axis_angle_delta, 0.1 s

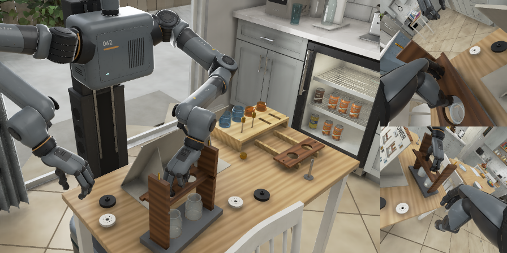R 441 -377 242, 0 0 -100, 78 62 0, 41, tips 17 18 124, 26 75 125, 6 76 125, -15 76 121. L 547 -93 167, 2 6 -100, -14 99 5, 52, tips 17 -12 123, 27 -81 124, 6 -81 125, -14 -43 56. Base. Camera 1259 -703 937, -64 58 -51, 66 75 3

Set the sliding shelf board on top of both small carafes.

right position: 0.0 0.0 0.0; gripper: 4.2; thumb: 0.0 0.0 0.0; index: 0.0 0.0 0.0; ring: 0.0 0.0 0.0
left position: 0.5 0.1 0.1; gripper: 3.8; thumb: 0.2 -2.2 -0.3; index: 0.0 1.0 -0.1; middle: 0.0 1.2 -0.2; ring: 0.0 0.0 0.0
base: 0.0 0.0 0.0
